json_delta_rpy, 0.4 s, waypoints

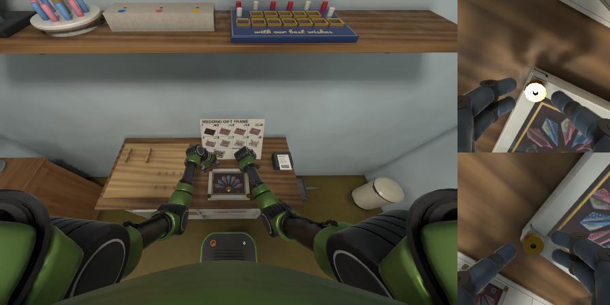R 568 -119 878, -5 3 -100, -70 71 6, 38, tips 0 -28 146, 12 27 146, -12 27 147. L 566 120 877, -3 5 -100, 35 -94 -6, 38, tips 0 28 145, 12 -27 147, -12 -27 146. Base. Head 0 57. Camera 124 1 1786, 53 0 -85, 0 -100 0

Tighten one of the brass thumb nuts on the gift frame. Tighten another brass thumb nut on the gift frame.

{"right": {"position": {"x": 2.1, "y": 0.4, "z": -8.7}, "rotation": {"roll": -0.3, "pitch": -1.3, "yaw": 50.4}, "thumb": {"thumb_x": 0.0, "thumb_y": -0.1, "thumb_z": 0.0}, "index": {"index_x": 0.0, "index_y": 0.6, "index_z": -0.1}, "middle": {"middle_x": 0.0, "middle_y": 0.3, "middle_z": -0.1}}, "left": {"position": {"x": 3.0, "y": 0.2, "z": -8.1}, "rotation": {"roll": -0.5, "pitch": -1.1, "yaw": 50.4}, "thumb": {"thumb_x": 0.0, "thumb_y": 0.3, "thumb_z": 0.0}, "index": {"index_x": 0.0, "index_y": 0.4, "index_z": 0.1}, "middle": {"middle_x": 0.0, "middle_y": -0.4, "middle_z": 0.4}}, "base": {"forward": -0.2, "left": 0.0, "turn_left": 0.0}}
